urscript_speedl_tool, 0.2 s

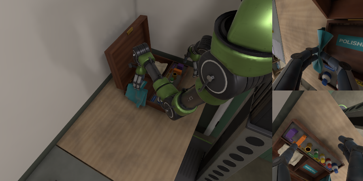R 299 832 809, 0 100 0, 35 0 -94, 110, tips 0 -64 146, 12 63 147, -12 63 147. L -21 867 697, -25 86 -44, 42 51 75, 2, tips 0 14 145, 12 -5 147, -12 -5 147. Base. Camera 983, -3 79 61, 100 3 0

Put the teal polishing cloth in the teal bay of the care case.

speedl(in_tool([0.000, 0.000, 0.000, 0.00, 0.00, 0.00]), a=5) # right
rq_move(31) # right
set_thumb([0.000, 0.000, 0.000]) # right
set_index([0.000, 0.000, 0.000]) # right
set_middle([0.000, 0.000, 0.000]) # right
speedl(in_tool([-0.002, 0.058, -0.022, 0.07, -0.02, 0.00]), a=5) # left
rq_move(255) # left
set_thumb([0.000, 0.000, 0.000]) # left
set_index([0.000, 0.000, 0.000]) # left
set_middle([0.000, 0.000, 0.000]) # left
set_base([0.000, 0.000, 0.00])
